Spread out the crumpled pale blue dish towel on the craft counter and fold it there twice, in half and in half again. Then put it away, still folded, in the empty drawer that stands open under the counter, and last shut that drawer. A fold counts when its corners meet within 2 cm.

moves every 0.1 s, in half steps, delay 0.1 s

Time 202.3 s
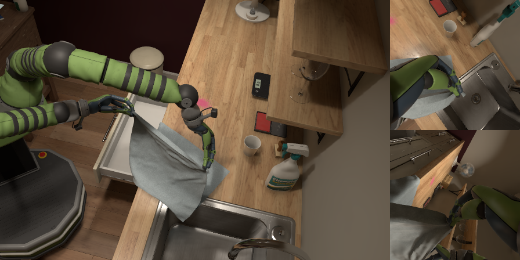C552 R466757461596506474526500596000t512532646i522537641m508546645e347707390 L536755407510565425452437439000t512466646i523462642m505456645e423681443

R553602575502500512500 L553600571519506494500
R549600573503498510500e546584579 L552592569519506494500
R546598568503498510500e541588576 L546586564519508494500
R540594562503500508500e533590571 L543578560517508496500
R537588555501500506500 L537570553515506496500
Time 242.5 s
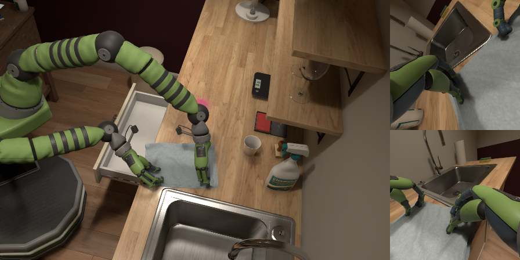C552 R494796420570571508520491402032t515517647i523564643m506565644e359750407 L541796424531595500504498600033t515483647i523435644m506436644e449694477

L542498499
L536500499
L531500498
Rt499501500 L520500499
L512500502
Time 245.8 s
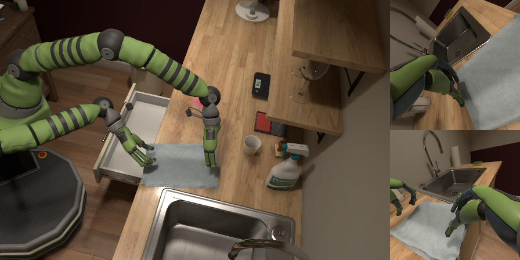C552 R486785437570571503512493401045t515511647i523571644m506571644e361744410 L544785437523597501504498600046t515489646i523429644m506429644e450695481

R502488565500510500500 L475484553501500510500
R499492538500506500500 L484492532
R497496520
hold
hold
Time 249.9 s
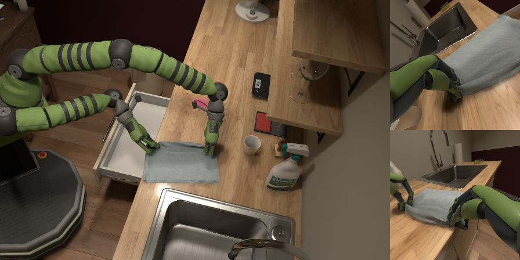C552 R489796454565576500513488402000t514534646i527545644m506551643e363749436 L543797454503600507501493600004t515474647i523455644m506456644e456708485

Ri491483491
Rm499488495
Rt504532494
Ri492482491
Ri493482490
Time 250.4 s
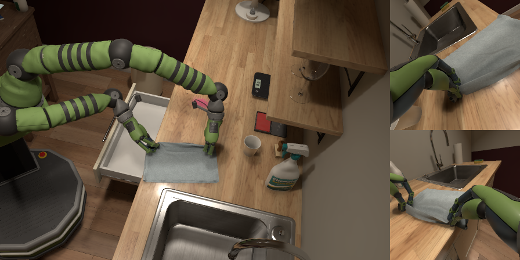C552 R489796454565576500513488402000t512536646i525544644m506551644e363749436 L543797454503600507501493600002t516473647i524456643m507456644e456708485

Rm500487494
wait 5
R494500499 L498498500
R494496499 L498496500
L498494500
R496494499 L496492501
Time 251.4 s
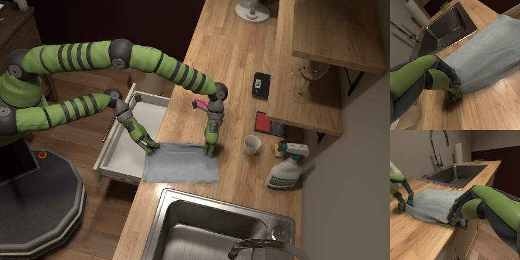C552 R489796454565576500513489402000t512536646i525543644m507551644e363749436 L543797454503600507501493600002t516473647i524456643m507456644e456708485

R492484497500498500500t505531494 L494482501498498498500
R491466491500496500500 L492464501499496496500
R486438480500490502500 L486434498497492492500
R484412470499486504500 L480408495495490489500
R481390461501482504500 L478386495494486487500
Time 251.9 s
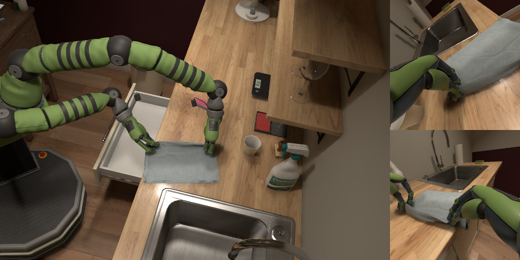C552 R488792453565576501515489402000t512536646i525543644m507551644e363747432 L542793454504600507499493600002t516473647i524456643m507456644e455703486

R479380459501480504500 L474376497492484487500e448398513
R475380462501478504500 L469378508491482489500
R469388472499476506500e481446415 L459384521493478491500
R462398485499472508500e480458421 L446396545495472495500
R454410498501468508500e480462425 L433408566496468499500
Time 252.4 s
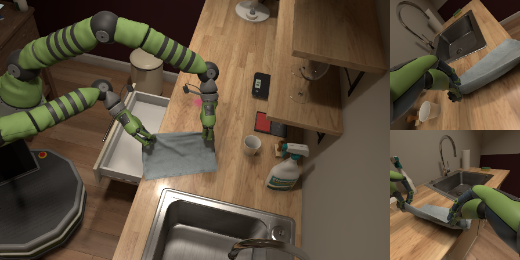C552 R484771446562578510528490405000t512536646i525543644m507551644e361735413 L538771454512599503488499599002t516472647i524456643m507456644e443682489

R447420507501466510500e477464428 L423418583498464502500
R444426515501464510500e478466437 L417426592499462504500
R443430517501464510500 L417430592499462506500
R447434517501466510500 L420436588499462506500
R456446514501472508500 L434448574497468506500
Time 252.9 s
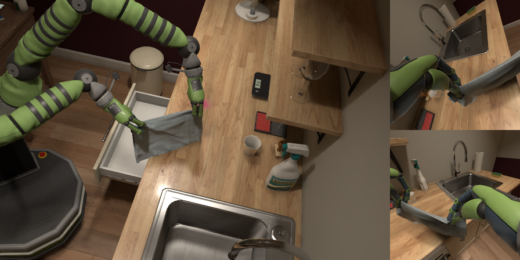C552 R475756448553582522549492413000t512536646i525543644m507551644e357728399 L524755469510599504465500594002t515472647i524456643m508456644e426662499

R466458510501478506500 L448460556499476504500
R477476507 L469476534
L484486518
L495492507500498500500
L498496504
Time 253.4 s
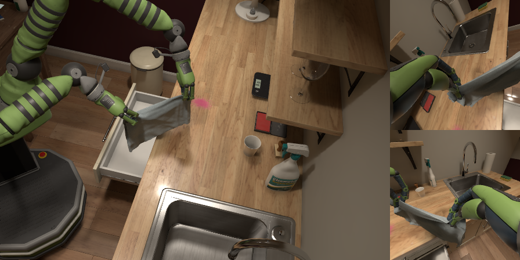C552 R469749451546583530561495421000t512536646i525543644m507551644e354724394 L515748479507600504451500587002t515472647i524456643m508456644e414655506

hold
hold
hold
hold
hold
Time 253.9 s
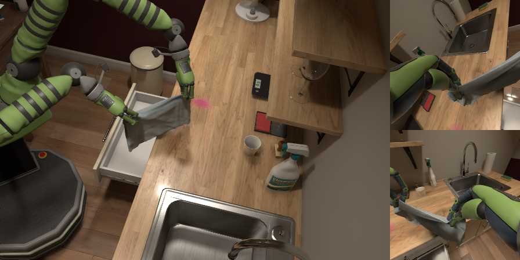C552 R468748451546583530561495421000t512536646i525543644m507551644e354724393 L514748479507600504451500587002t515472647i524456643m508456644e414655507

hold
hold
hold
hold
hold
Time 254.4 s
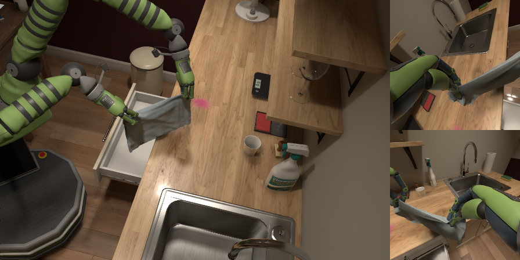C552 R468748451546583530561495421000t512536646i525543644m507551644e354724393 L514748479507600504451500587002t515472647i524456643m508456644e414655507

hold
hold
hold
hold
hold
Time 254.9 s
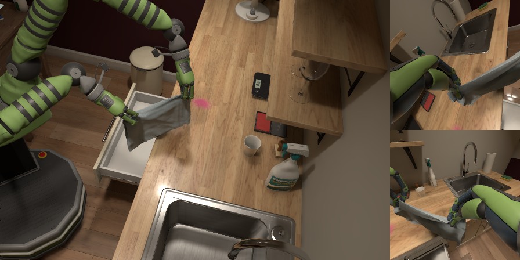C552 R468748451546583530561495421000t512536646i525543644m507551644e354724393 L514748479507600504451500587002t515472647i524456643m508456644e414655507

hold
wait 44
R497498506498498500500 L496496512500498500500
R498498514498496500500 L493496525498494500500
R498496528496490501500 L486496549496490501500
R499496540494486501500 L477496570494484501500
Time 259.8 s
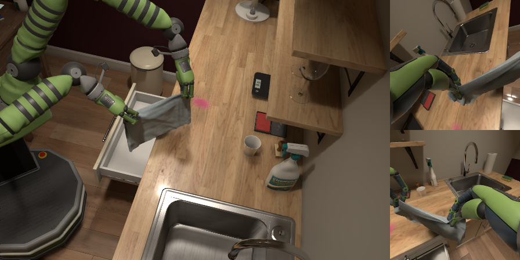C552 R469748452546584530562494422000t512536646i525543644m507551644e354724394 L514748481507600504449500586002t515472647i524456643m508456644e413654507

R499496554492480501500 L470496593492480503500
R498496564492474501500e512498532 L463496610492474503500
R498496574490472501500e511500536 L460494622490472503500
R500496577490470501500e513500540 L455496625490470503500
R502494579490470499500e514498544 L455494627490470503500
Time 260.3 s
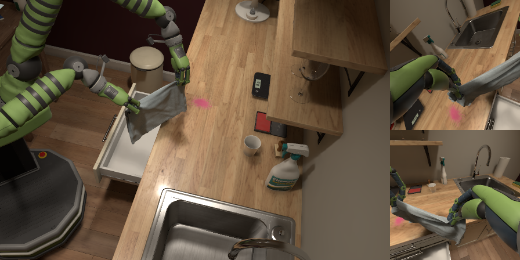C552 R469748463540586532573491432000t512536646i525543644m507551644e356723399 L508748499505600499437504578002t515472647i524456643m508456645e407652513

R504496579490470499500e514498546 L455496627488470502500
R506496581490470499500e515500552 L455496627488470502500
R512498582488470498500 L455496625488468500500
R515500583488468496500 L455498625488468500500
R519502583486468496500 L456500621486466498500
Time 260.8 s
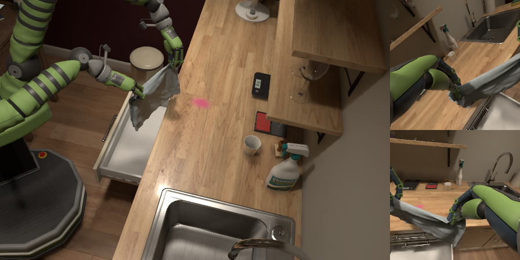C552 R470748479534588533585487449000t512536646i525543644m507551644e358722407 L500747523505600492422509562001t514472647i524456643m508456645e401650518

R524502582487466494500 L458500620486466496500
R524502582486468496500 L459498616486466496500
R522500576489470494500 L460498608488470496500t503467495
R520500565490474497500 L464498594488474496500
R516500550492480497500 L472498573492480497500
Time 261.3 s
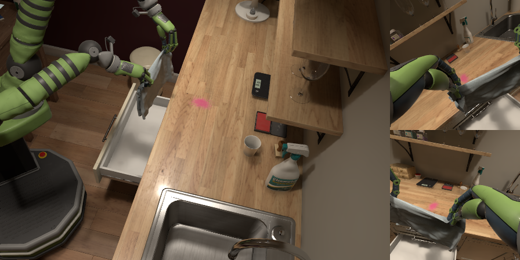C552 R474748495528590533594481470000t512536646i525543644m507551645e361722421 L493748545509598484411515543001t514472646i525456643m508455645e399650521

R512502534494486497500t506531494 L479498552494486499500t503466496i493517491m498514493
R506500519 L488498533
R501500508498496498500 L492498517498496500500
Ri492482490 Lt502465495i491516492
L498498502
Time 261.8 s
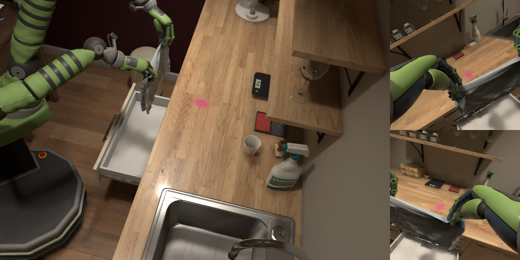C552 R476748501527591532596479479000t512536646i525543644m507551645e362722429 L490748553511598481408517535001t515472647i527457643m510455645e400651521

Li492518491
Li499519489
Ri491483491
Li495517490
hold
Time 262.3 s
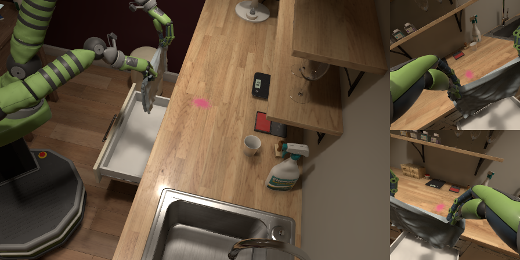C552 R476748501527591533596479479000t512536646i526542644m507551645e362722429 L490748554512597481408518534001t513473647i523457644m510456645e400651521

hold
hold
L498498500
R499502494e501510504 L498500500
R499508494e501516506 L498506500e508512499
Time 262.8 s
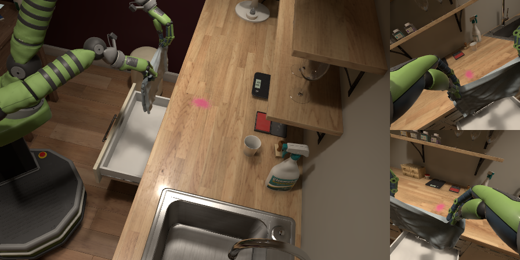C552 R476748501527591533596479479000t512536646i526542644m507551645e362722429 L490748554512597481408518534001t513472647i522457644m510456645e400651521

R499518494e501524506 L498516500e508520499
R499526496e501530506 L498524500e508530499
R499536496e501538506 L498534502e508538499
R499544496e501546506 L500542502e506548499
R499554496e501556504 L500550500e506556499
